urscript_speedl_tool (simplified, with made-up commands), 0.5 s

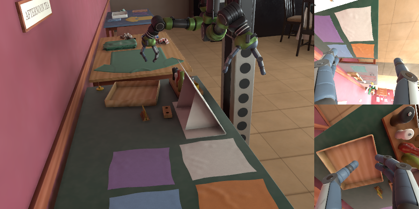R -82 536 1826, 1 100 0, 96 -1 -27, 38, tips 0 -28 146, 12 28 147, -12 27 147. L 319 400 1121, -14 89 -44, 99 9 -12, 126, tips 0 75 145, 12 -74 147, -12 -74 147. Base. Camera 743, -3 42 90, 100 7 0

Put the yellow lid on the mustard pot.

right: speedl(in_tool([-0.029, -0.202, -0.004, -0.04, 0.00, 0.14]), a=5)
right: rq_move(177)
right: set_thumb([0.000, 0.000, 0.000])
right: set_index([0.000, 0.000, 0.000])
right: set_middle([0.000, 0.000, 0.000])
left: speedl(in_tool([0.000, -0.001, 0.000, 0.00, 0.00, 0.00]), a=5)
left: rq_move(0)
left: set_thumb([0.000, 0.000, 0.000])
left: set_index([0.000, 0.000, 0.000])
left: set_middle([0.000, 0.000, 0.000])
set_base([0.000, 0.000, 0.000])
